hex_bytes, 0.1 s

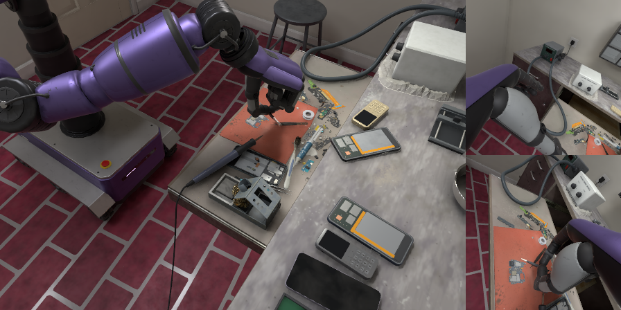R 119 681 712, 3 100 -9, 95 0 30, 0, tips 29 70 195, 32 93 198, 11 79 110, -18 75 98, -39 73 89. L 204 475 1160, 16 61 -77, -96 -7 -25, 168, tips 26 18 216, 37 -182 218, 7 -183 219, -22 -184 213, -49 -181 180. Camera 743, 1 78 63, 100 -2 0

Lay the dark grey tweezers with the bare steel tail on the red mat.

8F986F82A8128048AAFFF800800800800800800800800800800800800800800800800800800800800800000800800800800800800800800800800800800800800800
